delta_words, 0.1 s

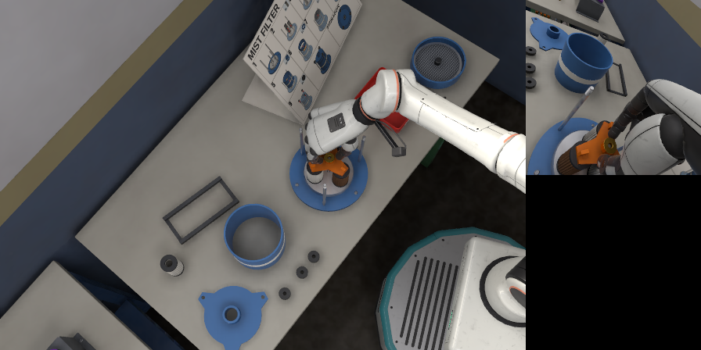R 44 1315 478, -1 100 0, -98 -1 -19, 14, tips 21 41 177, 21 92 178, 9 62 105, -14 57 94, -31 55 85. Camera 2308, -9 95 31, 100 9 0

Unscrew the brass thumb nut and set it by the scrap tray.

R right 0 cw 9 open 1t500500500i500500500m500500500r500500500l500500500
